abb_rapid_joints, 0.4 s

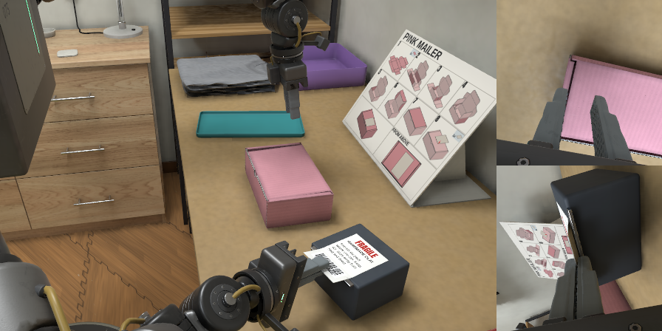R joints 49 64 -105 114 40 -17 -30, 536 -292 83, 87 43 -23, -23 -6 -97, 0. L joints 111 5 -128 80 -55 19 -16, 621 107 163, 14 -1 -99, -3 -100 0, 25. Torso joints 715. Base. Camera 306 -772 585, 20 83 -52, 97 -24 0
T_ROB_R: MoveAbsJ [49.2,64.1,-105.2,114.0,40.3,-16.6,-30.1], vmax, fine, tool0;
T_ROB_R: g_MoveTo 0.3;
T_ROB_L: MoveAbsJ [110.6,5.1,-128.2,79.8,-55.0,18.9,-15.7], vmax, fine, tool0;
T_ROB_L: g_MoveTo 25.1;
Set_torso [715.0];
Set_base [0.0,0.0,0.0];

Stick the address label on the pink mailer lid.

T_ROB_R: MoveAbsJ [50.2,65.2,-105.0,115.9,38.2,-18.2,-29.8], vmax, fine, tool0;
T_ROB_L: MoveAbsJ [110.7,5.1,-128.2,79.9,-55.1,18.9,-15.7], vmax, fine, tool0;
